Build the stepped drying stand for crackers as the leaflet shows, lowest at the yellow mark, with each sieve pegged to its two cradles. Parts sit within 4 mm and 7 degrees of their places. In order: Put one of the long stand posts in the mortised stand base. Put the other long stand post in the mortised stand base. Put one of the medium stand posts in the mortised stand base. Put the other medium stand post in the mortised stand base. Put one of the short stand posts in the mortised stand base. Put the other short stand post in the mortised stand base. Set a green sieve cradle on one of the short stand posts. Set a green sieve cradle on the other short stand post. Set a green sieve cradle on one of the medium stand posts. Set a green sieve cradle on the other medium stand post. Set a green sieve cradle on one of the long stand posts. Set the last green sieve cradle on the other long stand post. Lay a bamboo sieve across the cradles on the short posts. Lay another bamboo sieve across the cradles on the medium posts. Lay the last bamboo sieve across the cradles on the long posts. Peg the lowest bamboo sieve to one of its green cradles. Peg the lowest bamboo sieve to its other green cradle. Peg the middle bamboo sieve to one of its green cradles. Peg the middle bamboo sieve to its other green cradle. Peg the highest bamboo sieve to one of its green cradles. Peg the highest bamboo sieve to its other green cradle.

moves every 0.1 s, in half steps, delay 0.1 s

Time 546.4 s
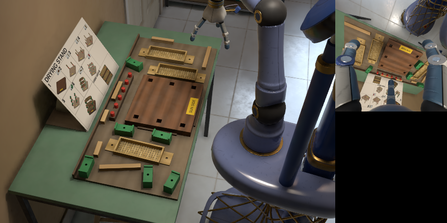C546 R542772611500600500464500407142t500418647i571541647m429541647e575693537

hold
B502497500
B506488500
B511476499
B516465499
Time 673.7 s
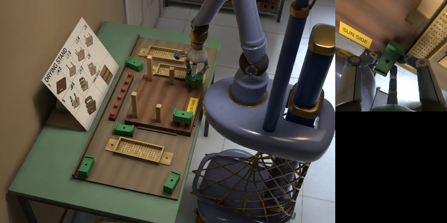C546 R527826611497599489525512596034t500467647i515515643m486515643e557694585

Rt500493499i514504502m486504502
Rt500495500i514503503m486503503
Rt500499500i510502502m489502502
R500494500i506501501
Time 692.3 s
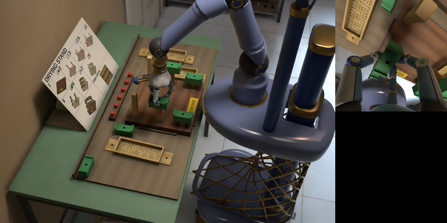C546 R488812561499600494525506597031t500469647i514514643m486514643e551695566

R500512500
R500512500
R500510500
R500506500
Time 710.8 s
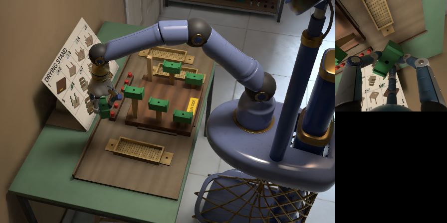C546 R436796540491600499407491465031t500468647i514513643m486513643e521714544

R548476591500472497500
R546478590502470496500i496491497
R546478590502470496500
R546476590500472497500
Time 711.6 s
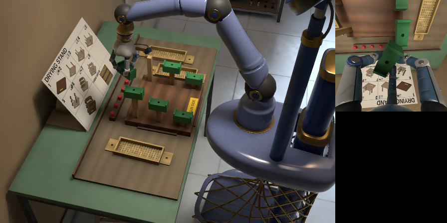C546 R457786579494600496431493428030t500469647i513513643m486513643e537705561

R546482592499470498500
R548490591499470498500i497490497m504491496
R548500591502472499500
R545516588502472499500
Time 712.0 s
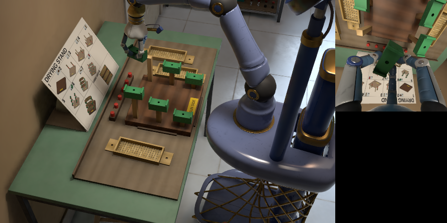C546 R467782600495600494449492414030t500469647i513513643m486513643e543704569

R541534582499472498500i496492497m504493497
R528550561499474498500
R518558539500478500500
R510552517500484500500
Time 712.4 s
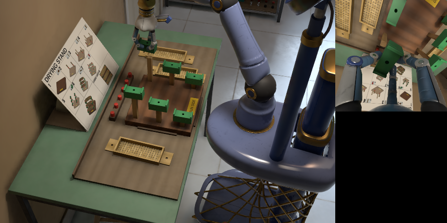C546 R476789617498600492468492406030t500469647i513513643m486513643e544708577

R505540507500490500500
R501522502
hold
hold
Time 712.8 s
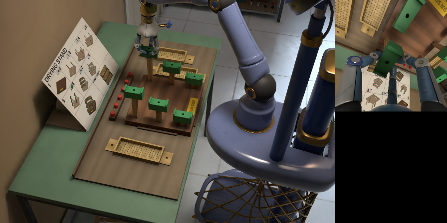C546 R477798619498600491476491403030t500469647i513513643m486513643e543710581

hold
hold
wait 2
R500500500503500500500
R502502499509500499500
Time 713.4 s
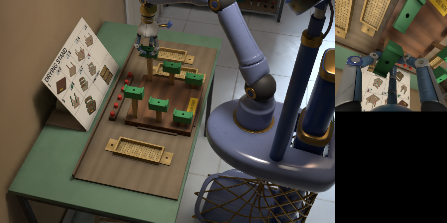C546 R477798619498600492476492403030t500469647i513513643m486513643e543710581

R500502497512500496500
R499502496512500496500
R500504497512502496500
R500504497512502496500
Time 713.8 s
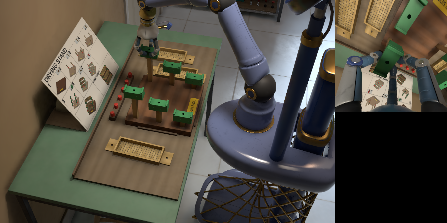C546 R478799619500600500476500403030t500469647i513513643m486513643e542709578

R500504497509500496500
R502508499
R500510500m503491497
R500510500
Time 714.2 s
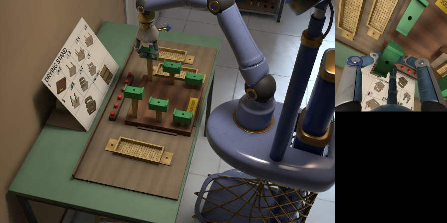C546 R478801619503600506475506403030t500469647i513513643m486513643e541708576

R500510500
R500510500
R500510500
R500510500
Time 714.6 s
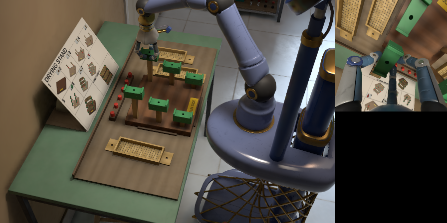C546 R478803619503600506475506403030t500469647i513513643m486513643e541709576

R500508500
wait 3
Rt500508498i498496499m502496499
Rt500500501i499500500m501500500
Rt500499500i501500500m499500500
Rt500499499i502501500m498501500
Rt500499499i503501500m497501500
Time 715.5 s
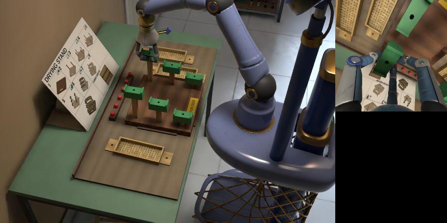C546 R478804619503600506475506403033t500466647i514514643m486514643e540709576

Rt500498499i503501500m497501500
Rt500492500i513505502m487505502
Rt500493500i515504503m485504503
Rt500497500i514503503m486503503
Rt500501500i509501502
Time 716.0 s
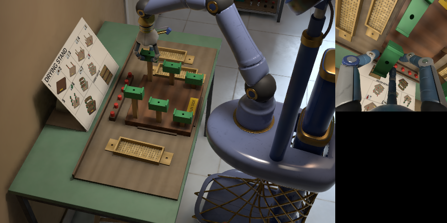C546 R478804619503600506475506403050t500460647i524518644m476518644e540709576

R501494502m496501501
R501472502
R501446502m498500500
R505420507m499500500
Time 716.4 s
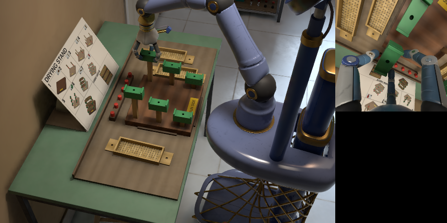C546 R478802619503600506475506403060t500461647i532519646m468519646e541709576

R509410520498500501500t500498500i503502500m497501500
R518442549t500492500i508505500m493504500
R525490573497500500500t500487500i512507500m488507500
R528536581497500500500t500484500i515509500m485509500
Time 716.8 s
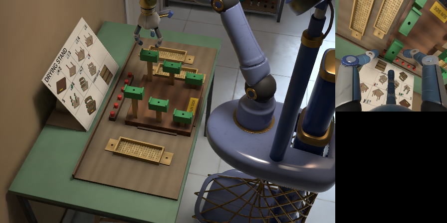C546 R480786624502600505475506403065t500459647i535520646m465520646e545706576

R527564576498500501500t500483500i516509500m484509500
R525578570498500501500t500482500i516509500m484509500
R523584567i512507500m488507500
R523586564498500501500
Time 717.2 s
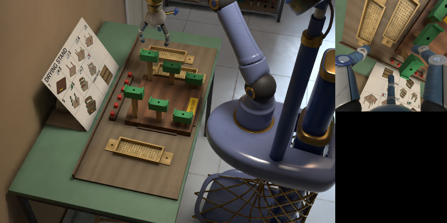C546 R486798641502600503476503403107t500438647i553531647m447531647e543714586

R523586564
R523588564500500503500
R522586563
R521580557
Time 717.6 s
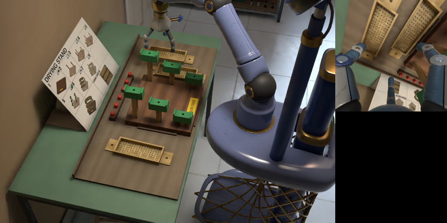C546 R491817655501600501476501403122t500431647i560535647m440535647e542725598

R516572547501502502500
R510558532
R507542520501500502500
R504522509
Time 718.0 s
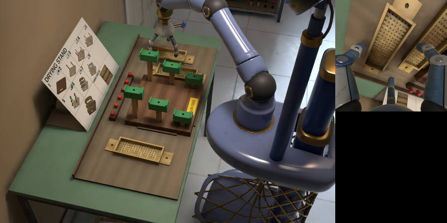C546 R495833665501600500475500403122t500431647i560535647m440535647e542737606

R501508502500500500500
hold
hold
hold
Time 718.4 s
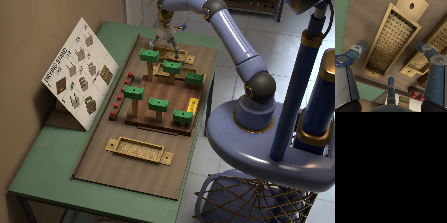C546 R496836666500600500475500403122t500431647i560535647m440535647e541740607

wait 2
R500516500
R499532498
R499536498
R500530500t500503500i498499500m502499500
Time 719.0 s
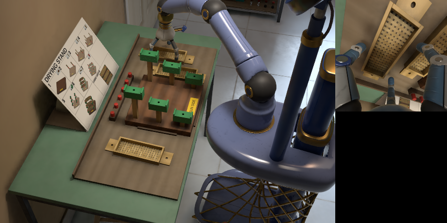C546 R495839666500600500475500403122t500431647i560535647m440535647e541741608

R500524500t500509500i493496500m507496500
R500518500t500512500i490494500m510494500
R500508500i490494500m510494500
R500502500t500494500i497498500m510494500
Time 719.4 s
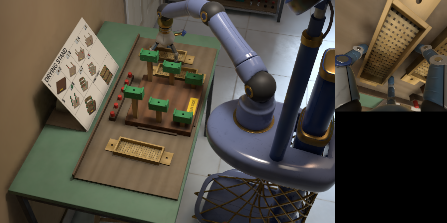C546 R495845666500600500475500403109t500438647i554532647m446532647e540744609

Ri503500500m510493500
Rm510493500
Rt500506500i493496500m503497500
Rt500514501i484491500m507495500
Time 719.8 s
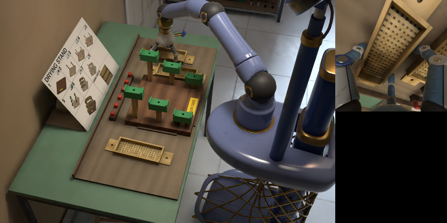C546 R495845666500600500475500403104t500432647i554531647m456526647e540745609

Rt500518500i479488498m512492498
Ri486490499m514490498
R500494500t500522499i488487498m516486496
R502474499i493488499m511485497
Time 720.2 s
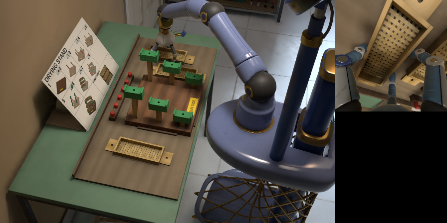C546 R495845666500600500475500403089t500436647i539528646m463526646e540745609

R500448497500504500500t500521499i495488498m508484497
R501422492500518500500i496487499m505483498
R504408485500530500500
R508404473500536500500i497487499m504483498
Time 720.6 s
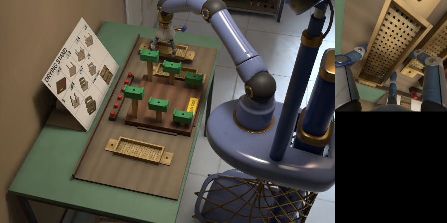C546 R496835665500600500469500405085t500436646i537527646m466526646e542738606

R509408461498536501500
R513416446497536500500i499488499m503482498
R515424435499536498500
R518434426499536498500i500488499m503482498
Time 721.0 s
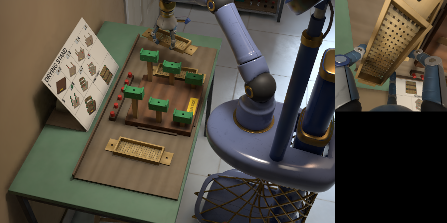C546 R498815657499600501445500417086t500435646i537526646m466525646e545722597

R521446419497538500500
R522456413497536500500t499522500i501487499
R521462409499536498500
R522466406499536498500
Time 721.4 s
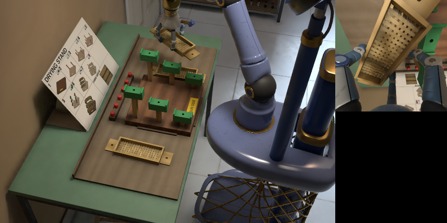C546 R502802640499600501424500435086t500435646i537526646m466525646e551707582

R523470405497536500500
R523474405497536500500t499522501i501487499m502484498
R524478402497538500500
R524482402497538500500
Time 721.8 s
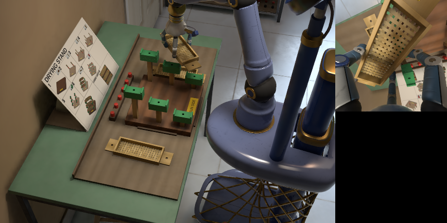C546 R506796619499600501409500459086t500435646i538525646m466524646e558697566

R524490402497536500500t499523501m503484498
R523504405498536497500t499523501
R523520408498536497500t499523500
R518546418497536500500
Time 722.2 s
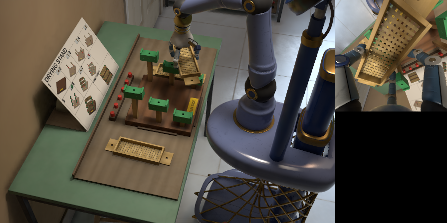C546 R511794598500600501401500486086t500434646i538525646m466524646e567692552

R515566435498536501500
R510574459497532500500
R505572477497528500500
R502558489500522500500
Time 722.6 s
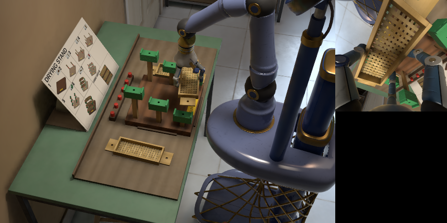C546 R515807583500600500401500513086t500434646i538525646m466524646e568692550

R501540494500514500500
R500520497
R500506500
hold
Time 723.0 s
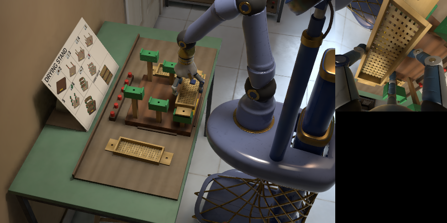C546 R515816582500600500403500525086t500434646i538525646m466524646e562693553

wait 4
R500500503
R499502506500500503500
R499504506501502504500
R500506503
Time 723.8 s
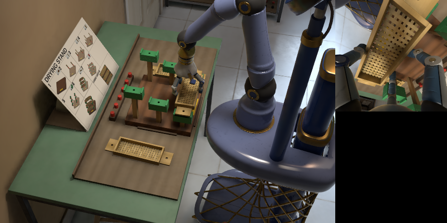C546 R515817582499600500403499525086t500434646i538525646m466524646e562693554

R500510500
R500510500
R500510500
R500510500
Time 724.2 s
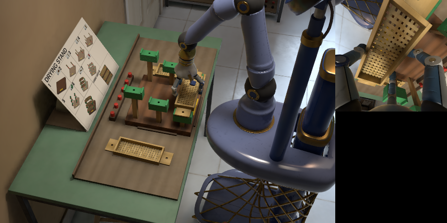C546 R515819583498600500403498525086t500434646i538525646m466524646e561694555

R500506500
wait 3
Rt499512501i499496500m503495499
Rt500501500i500500501m501500500
Rt500499500i501500500m499500500
Rt500498500i502500500m498500500
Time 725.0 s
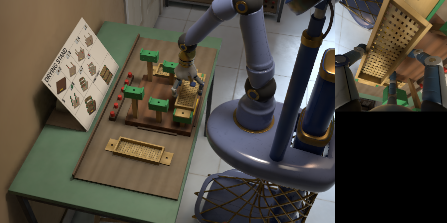C546 R515820583498600500403498525088t500433645i538526647m467526646e560694555

Rt500498500i503500499m497500500
Rt500498500i503501500m496500500
Rt500495500i513505500m486504500
Rt500493500i517507500m478508500
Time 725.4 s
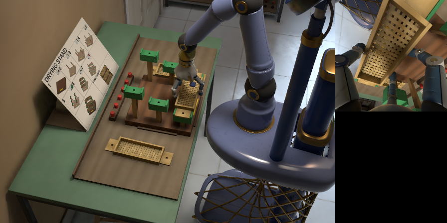C546 R515820583498600500403498525093t500430645i541527647m464526646e560694555

R500498500t500493501i517508500m479509500
Rt500498501i510505500m486506500
Rt500502501m494502500
Rt500505501
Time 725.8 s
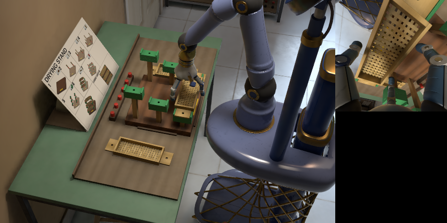C546 R515820583498600500403498525126t500424646i559535647m441535647e560694555

R500490500t500505500
R499468498500498500500t500505500
R497446495500492500500
R492428486500480500500
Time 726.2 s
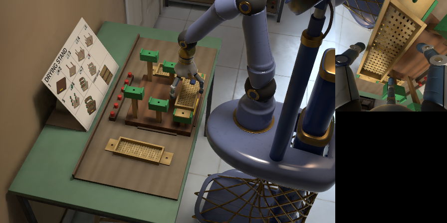C546 R514815582498600501403498524123t500430647i560535647m440535647e562693554

R481420474499468498500
R468428459499464498500
R458444444499464498500
R451460434500464497500
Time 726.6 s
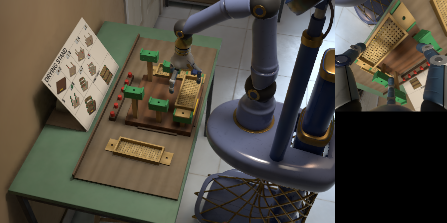C546 R509799575498600500400498501122t500431647i560535647m440535647e571691546

R447472429500464500500
R445482426500466500500
R444490424500466500500
R442496426497464500500
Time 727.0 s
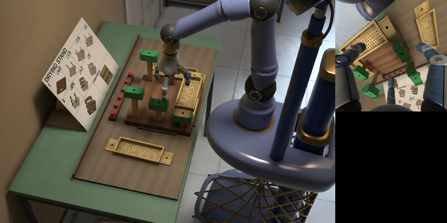C546 R497793560499600501403499474122t500431647i560535647m440535647e569691544

R444502424497464500500
R444506424500464500500
R445512426500464500500
R446520428498466501500
